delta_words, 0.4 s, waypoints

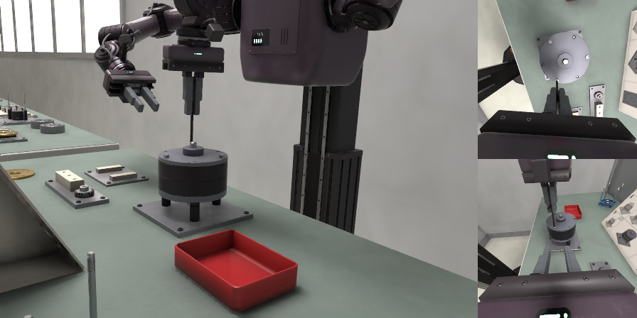R -204 101 960, 57 47 -67, -76 0 -65, 28. L -90 91 841, -2 100 1, -90 -1 -43, 5. Base. Camera 293, 1 22 98, 100 -4 0

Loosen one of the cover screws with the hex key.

R right 0 L right 1 down 4 ccw 17 close 5 B500500500
